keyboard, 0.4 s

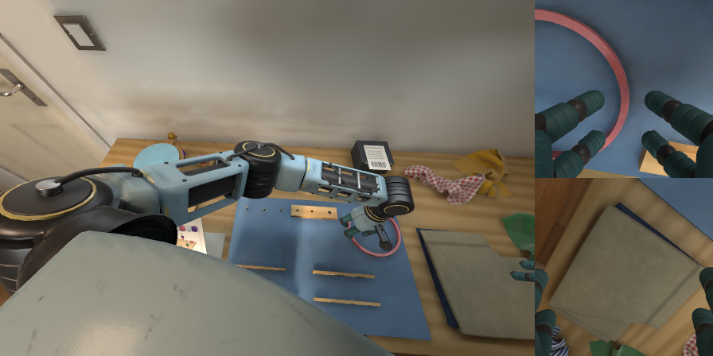R 540 435 5, 0 100 1, -52 -1 85, 112, tips 19 -66 131, 19 66 131, -19 66 131, -19 -66 131. L 270 610 203, 0 100 0, -99 0 -15, 30, tips 18 23 131, 19 -23 131, -19 -23 131, -19 23 131. Base. Head 29 57. Camera 672, 0 84 54, 100 0 0

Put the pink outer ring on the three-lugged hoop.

R> f1 L> a1 x1
